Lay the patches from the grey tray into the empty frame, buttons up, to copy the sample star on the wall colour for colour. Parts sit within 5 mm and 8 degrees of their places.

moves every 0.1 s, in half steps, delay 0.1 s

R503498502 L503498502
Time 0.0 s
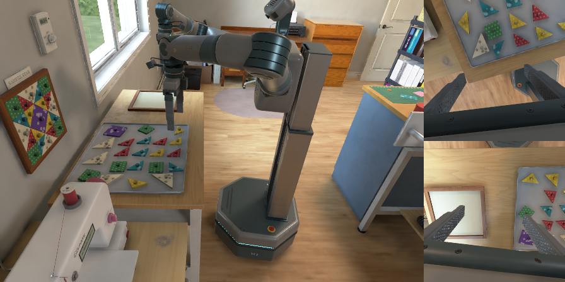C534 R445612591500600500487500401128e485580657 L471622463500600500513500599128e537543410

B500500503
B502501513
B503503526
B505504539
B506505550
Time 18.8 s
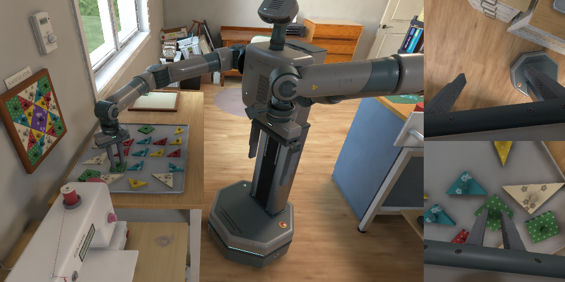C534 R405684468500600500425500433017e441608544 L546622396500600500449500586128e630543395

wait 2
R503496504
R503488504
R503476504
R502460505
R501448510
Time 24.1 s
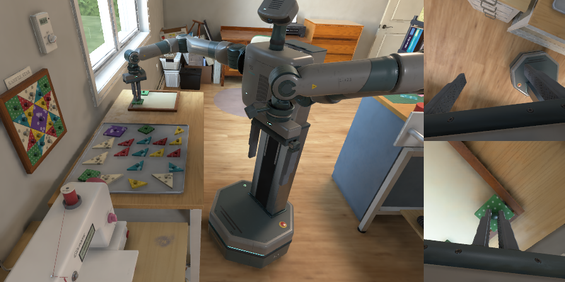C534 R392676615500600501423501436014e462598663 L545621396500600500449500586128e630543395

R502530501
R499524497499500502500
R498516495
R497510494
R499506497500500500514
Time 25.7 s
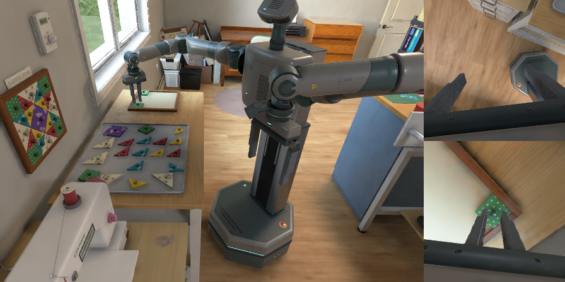C534 R392676612500600500422500438028e461598662 L545621396500600500449500586128e630543395

R533470420500520500500e481492480
R543482398500526500500
R548490385500530500500
R552496378500532500500
R553498376498532499500
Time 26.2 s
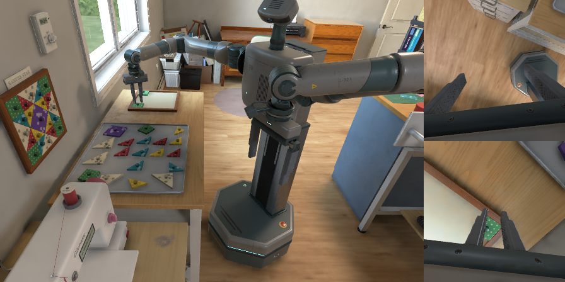C534 R399671595499600501413500451028e456598656 L545621396500600500449500586128e630542395

R554498377498532499500
R554500377498532499500e454504435
R554504377498534499500
R552510378498532499500
R549516383498532499500
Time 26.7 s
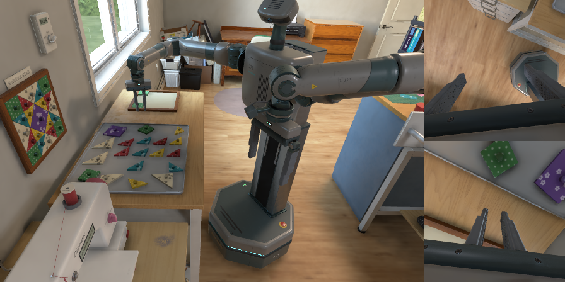C534 R409672570500600501404500472028e447599644 L545622396500600500449500586128e630543395

R545524394500528500500
R538528411500524500500
R533528429500518500500
R524524449498514499500
R516518468
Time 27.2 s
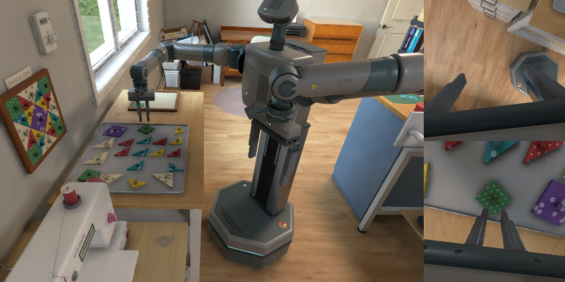C534 R417677550500600501401500490028e441603631 L545622396500600500449500586128e630543395

hold
hold
R503500499
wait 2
R503510499
R502520497
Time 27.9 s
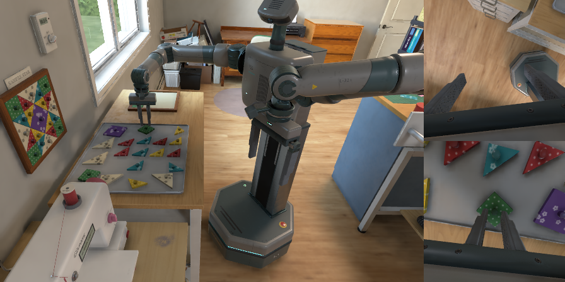C534 R419679547500600500400500492028e440604629 L546622396500600500449500586128e630543395

R502526497
R502524497
R501516498
hold
R502504501
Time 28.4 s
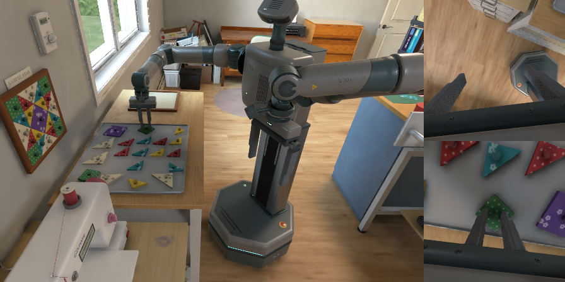C534 R419683546500600500400500492028e440607628 L545622396500600500449500586128e630543395

hold
R502500501500500500479
hold
R501498503
hold
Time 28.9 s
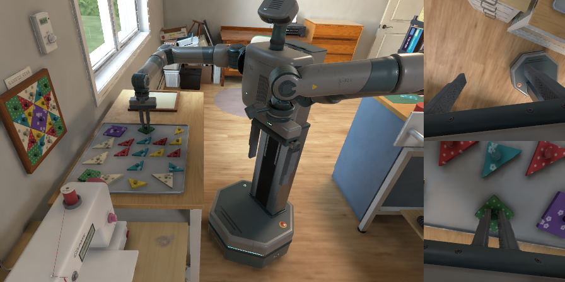C534 R419684546500600500400500492014e440607628 L546622396500600500449500586128e630543395

R501496503
R502488501
R502476501
R503460504
R503448511
R506444526500498500500
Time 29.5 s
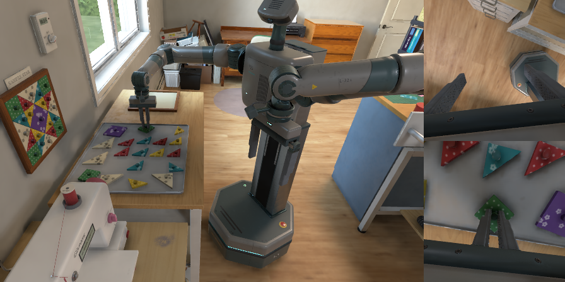C534 R419680547500600500400500492014e440605629 L545622396500600500449500586128e630543395

R509448546500494500500
R514456574500490500500
R515466600500486500500e541474582
R522480624500482500500e559478604
R525492640500480500500e575480617
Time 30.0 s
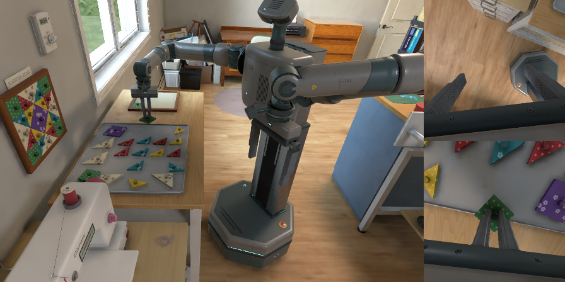C534 R421671559500600500401500486014e447600643 L546622396500600500449500586128e630543395

R528496648500480500500
R528498652501480498500
R528498652501478498500
R528498652501478498500
R528498652502478501500
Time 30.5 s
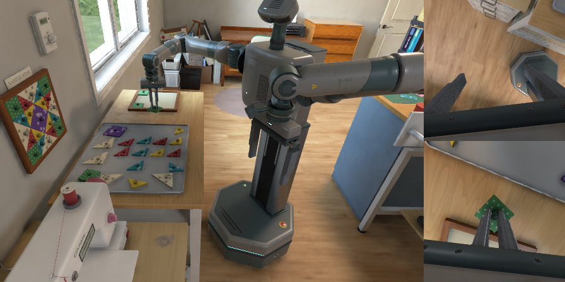C534 R425671588500600500404500472014e466596667 L546622396500600500449500586128e630542395

R529500653502478501500
R529500653502478501500
R529498653501480498500e615478573
R529498651501480498500e614482563
R527498650500480500500e609482551
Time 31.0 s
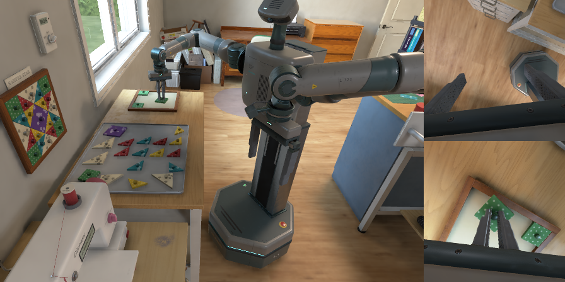C534 R431671619500600500409500458014e489591683 L546622396500600500449500586128e630543395

R527500650500478500500e606484545
R525504649502478501500e602480538
R525508640502480501500e585486529
R524514630502482501500e575488521
R521516607502484501500
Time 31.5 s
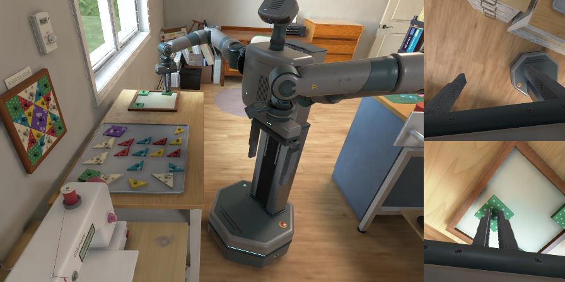C534 R435672648500600500416500445014e509588691 L546621396500600500449500586128e630542395

R520520589502488501500
R513514562502490501500
R511512543
hold
R503502511
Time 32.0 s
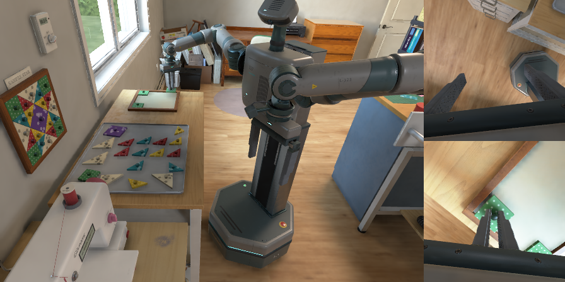C534 R438675664500600500421500439014e516587692 L545621396500600500449500586128e630543395

hold
hold
hold
R504510497
R504520497
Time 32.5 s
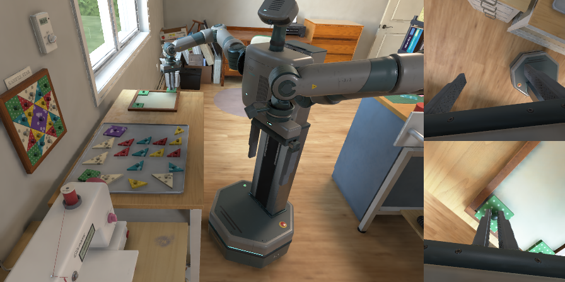C534 R438676664500600500421500439014e516587692 L545621396500600500449500586128e630543395

R504530497
R503530499
R505524503
R508516507
R508510507
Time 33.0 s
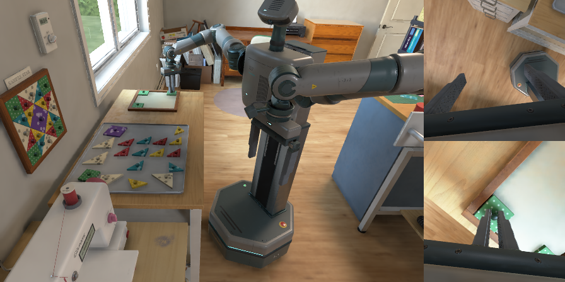C534 R439681664500600500421500439014e514587692 L545621396500600500449500586128e630543395

R507506504500500500514
hold
hold
hold
R502496501
R502490501
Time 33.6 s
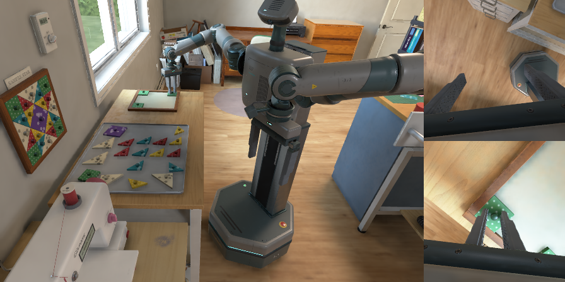C534 R439682665500600500421500439028e515587692 L545622396500600500449500586128e630543395

R503480499
R502466497
R503454490
R504452477500498500500e508500502
R505454457e500502500
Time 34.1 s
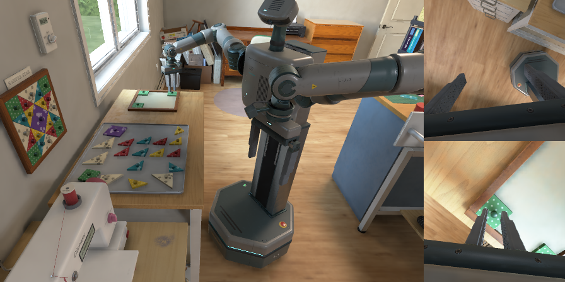C534 R439676664500600500421500439028e516586692 L545621396500600500449500586128e630543395

R508462429500494500500e488504498
R513472402e472504493
R513482377498492499500e455512491
R516492365498492499500
R516496356498490499500
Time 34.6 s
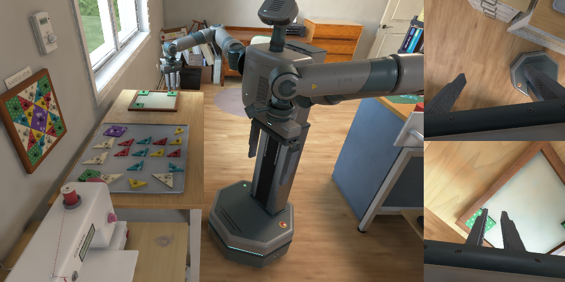C534 R441671644500600500424500435028e510588691 L545621396500600500449500586128e630543395

R517500354500490500500
R517500349500490500500
R514498350500490500500
R515498348498490499500
R515498348498490499500
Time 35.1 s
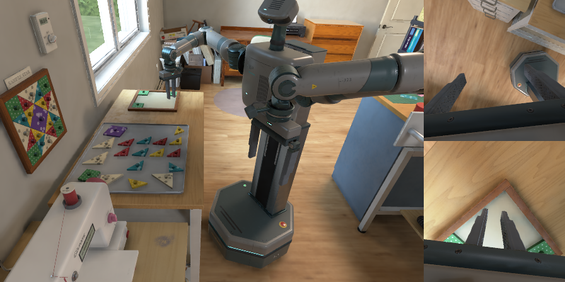C534 R444671615500600501428500430028e491591684 L545622396500600500449500586128e630543395

R517498349498490499500
R517498349498492499500
R517498349497492501500
R517498349497490501500
R517498349500490500500
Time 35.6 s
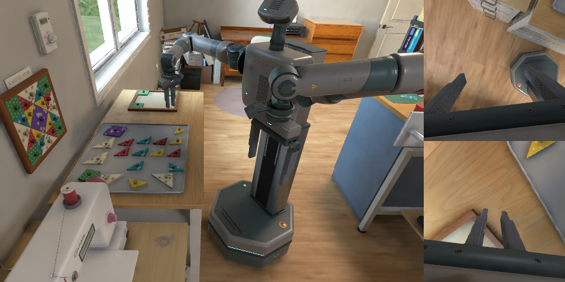C534 R447671584500600500433500426028e466598667 L545622396500600500449500586128e630543395

R517496349500490500500e382532366
R516496351500490500500e390524359
R516498351498490499500e402518354
R515498353497490501500
R518500352497490501500
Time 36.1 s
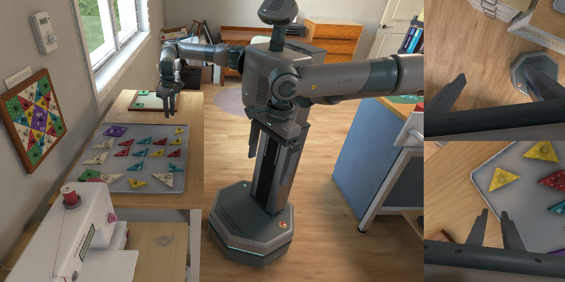C534 R450671554500600501438501421028e444604639 L545622396500600500449500586128e630543395

R516500351499492502500
R517500349500492500500
R515498348500490500500
R514498350498490499500e468510338
R516498351497490501500e478502342
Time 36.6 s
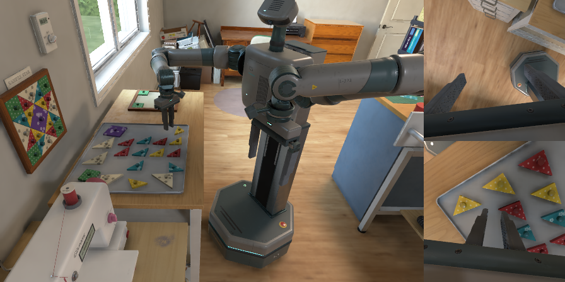C534 R453671524500600501443501418028e433607606 L546622396500600500449500586128e630543396

R515498353497490501500
R515498353497490501500
R515500353499490502500
R513498352499492502500
R513500352499492502500
